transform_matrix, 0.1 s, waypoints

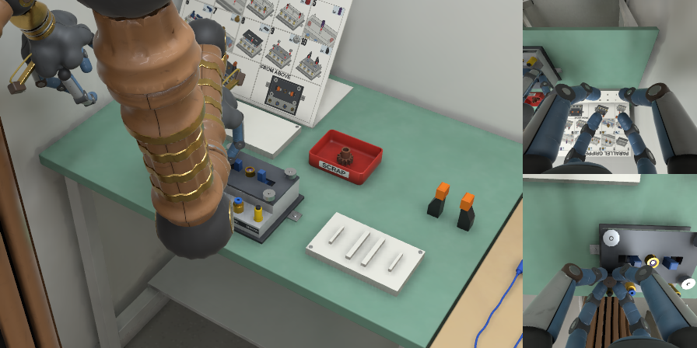R 475 73 78, 0 0 -100, -57 -82 0, 20, tips 0 -20 178, 19 0 179, 0 20 178, -20 -1 178. L 380 304 221, 46 6 -88, -72 61 -33, 50, tips 0 35 179, 35 0 179, 0 -35 179, -34 0 179. Base. Camera -348 -800 1102, 56 50 -66, 67 -74 0
right matrix: 0.819 -0.573 -0.002 0.475 -0.573 -0.819 -0.001 0.073 -0.001 0.002 -1.000 0.078; gripper: 0.020; thumb: 0.000 -0.020 0.178; index: 0.019 0.000 0.179; middle: 0.000 0.020 0.178; ring: -0.020 -0.001 0.178
left matrix: -0.520 -0.718 0.462 0.380 -0.788 0.612 0.065 0.304 -0.329 -0.330 -0.885 0.221; gripper: 0.050; thumb: 0.000 0.035 0.179; index: 0.035 0.000 0.179; middle: 0.000 -0.035 0.179; ring: -0.034 0.000 0.179
base: 0.000 0.000 0.000

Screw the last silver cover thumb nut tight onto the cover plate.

right matrix: 0.821 -0.572 -0.003 0.475 -0.572 -0.821 0.000 0.073 -0.002 0.002 -1.000 0.080; gripper: 0.024; thumb: 0.000 -0.022 0.177; index: 0.020 0.000 0.178; middle: 0.000 0.021 0.178; ring: -0.022 -0.001 0.177
left matrix: -0.513 -0.725 0.460 0.381 -0.794 0.605 0.067 0.303 -0.327 -0.331 -0.885 0.221; gripper: 0.049; thumb: 0.000 0.034 0.178; index: 0.035 0.000 0.178; middle: 0.000 -0.034 0.178; ring: -0.034 0.000 0.178
